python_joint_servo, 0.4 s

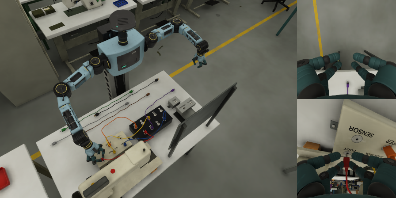R joints 83 82 -98 79 106 -48 -121, 530 -520 89, 47 15 -87, -33 94 -2, 20, tips 19 -19 109, 19 18 108, -19 10 128, -19 -10 128. L joints 67 99 -65 106 -97 93 6, 367 537 181, 0 20 -98, 100 -4 0, 24, tips 19 20 109, 19 -20 109, -19 -20 131, -19 20 131. Torso joints 682. Base. Camera 954 -541 1306, -41 38 -83, 61 79 6
right.servo_j([1.442, 1.437, -1.705, 1.371, 1.851, -0.841, -2.105])
right.gripper.move(0.020)
right.move_thumb(0.019, -0.019, 0.109)
right.move_index(0.019, 0.018, 0.108)
right.move_middle(-0.019, 0.010, 0.128)
right.move_ring(-0.019, -0.010, 0.128)
left.servo_j([1.178, 1.722, -1.137, 1.857, -1.698, 1.621, 0.101])
left.gripper.move(0.024)
left.move_thumb(0.019, 0.020, 0.109)
left.move_index(0.019, -0.020, 0.109)
left.move_middle(-0.019, -0.020, 0.131)
left.move_ring(-0.019, 0.020, 0.131)
torso.move(0.682)
base.move(0.000, 0.000, 0.000)

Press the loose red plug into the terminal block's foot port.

right.servo_j([1.443, 1.437, -1.705, 1.376, 1.846, -0.841, -2.098])
right.gripper.move(0.021)
right.move_index(0.019, 0.018, 0.109)
right.move_middle(-0.019, -0.002, 0.123)
right.move_ring(-0.019, 0.002, 0.122)
left.gripper.move(0.023)
